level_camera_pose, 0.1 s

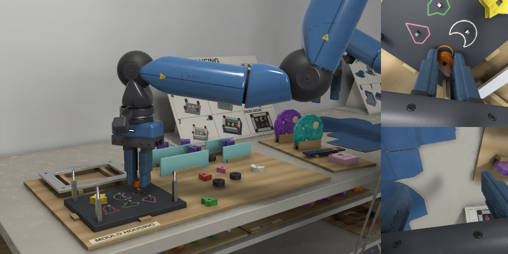R 443 204 1402, 0 100 0, -77 0 -63, 94. L -106 295 846, 0 100 0, -91 0 40, 21. Base. Camera 345, 0 21 98, 100 -1 0
R611551600500600500423500437094 L474574461500600500409500540021 B500500500

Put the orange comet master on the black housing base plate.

R611551601 L474575461500600499408500540000
